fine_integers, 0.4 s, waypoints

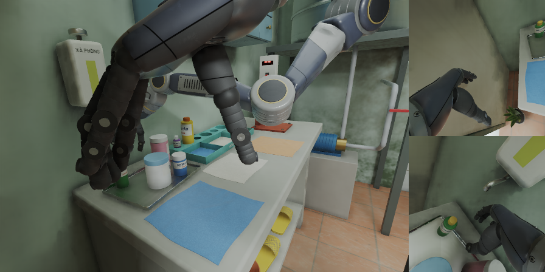R 705 -305 113, 13 -3 -99, 96 -23 14, 62, tips 15 8 125, 24 85 125, 6 85 125, -10 40 66, -22 39 59. L 501 143 244, 0 0 -100, -100 0 0, 96, tips 15 12 123, 21 -106 124, 4 -106 125, -13 -107 122, -28 -104 102. Base. Camera 488 307 312, -4 -96 -29, -100 6 -5
70538,-30509,11309,23781,18777,1287,6245,1547,770,12454,2377,8526,12546,641,8503,12535,-984,4002,6627,-2152,3942,5920,50131,14288,24401,22184,-22197,-1,9600,1506,1200,12308,2109,-10566,12423,400,-10619,12530,-1254,-10691,12154,-2814,-10437,10222,0,0,0

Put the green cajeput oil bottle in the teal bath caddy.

71133,-28656,9595,23793,18762,1298,5414,1549,1000,12455,2376,8408,12545,641,8392,12535,-984,4002,6527,-2092,3947,5859,50148,14210,24409,22192,-22204,4,9600,1506,1198,12309,2109,-10565,12424,400,-10619,12530,-1254,-10691,12154,-2814,-10437,10222,7,7,3
